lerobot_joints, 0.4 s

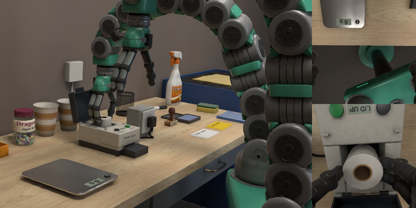R joints 19 8 -6 22 12 23 -81, 577 -332 102, 0 0 -100, 46 89 0, 49, tips 0 -36 145, 12 30 146, -12 30 146. L joints -29 3 -1 19 2 32 90, 436 -14 283, 0 0 -100, -50 -87 0, 126, tips 0 75 145, 12 -74 147, -12 -74 147. Camera 297 1144 488, 7 -97 -21, -99 -8 7
{"right_j1.pos": 19.3, "right_j2.pos": 7.9, "right_j3.pos": -6.2, "right_j4.pos": 21.5, "right_j5.pos": 12.1, "right_j6.pos": 23.4, "right_j7.pos": -80.7, "right_grip.pos": 39, "right_thumb_x.pos": 0.0, "right_thumb_y.pos": -36.1, "right_thumb_z.pos": 145.0, "right_index_x.pos": 11.5, "right_index_y.pos": 29.6, "right_index_z.pos": 146.4, "right_middle_x.pos": -11.5, "right_middle_y.pos": 29.9, "right_middle_z.pos": 146.1, "left_j1.pos": -29.1, "left_j2.pos": 2.7, "left_j3.pos": -0.9, "left_j4.pos": 18.8, "left_j5.pos": 1.9, "left_j6.pos": 32.2, "left_j7.pos": 89.7, "left_grip.pos": 100, "left_thumb_x.pos": 0.0, "left_thumb_y.pos": 75.2, "left_thumb_z.pos": 145.4, "left_index_x.pos": 11.5, "left_index_y.pos": -74.1, "left_index_z.pos": 146.5, "left_middle_x.pos": -11.5, "left_middle_y.pos": -74.1, "left_middle_z.pos": 146.5}

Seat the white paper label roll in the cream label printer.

{"right_j1.pos": 19.1, "right_j2.pos": 8.0, "right_j3.pos": -6.2, "right_j4.pos": 21.7, "right_j5.pos": 12.1, "right_j6.pos": 23.1, "right_j7.pos": -80.7, "right_grip.pos": 27, "right_thumb_x.pos": 0.0, "right_thumb_y.pos": -25.5, "right_thumb_z.pos": 143.1, "right_index_x.pos": 11.5, "right_index_y.pos": 21.0, "right_index_z.pos": 144.6, "right_middle_x.pos": -11.5, "right_middle_y.pos": 21.3, "right_middle_z.pos": 144.3, "left_j1.pos": -29.1, "left_j2.pos": 2.7, "left_j3.pos": -0.9, "left_j4.pos": 18.8, "left_j5.pos": 1.9, "left_j6.pos": 32.2, "left_j7.pos": 89.7, "left_grip.pos": 100, "left_thumb_x.pos": 0.0, "left_thumb_y.pos": 75.2, "left_thumb_z.pos": 145.4, "left_index_x.pos": 11.5, "left_index_y.pos": -74.1, "left_index_z.pos": 146.5, "left_middle_x.pos": -11.5, "left_middle_y.pos": -74.1, "left_middle_z.pos": 146.5}
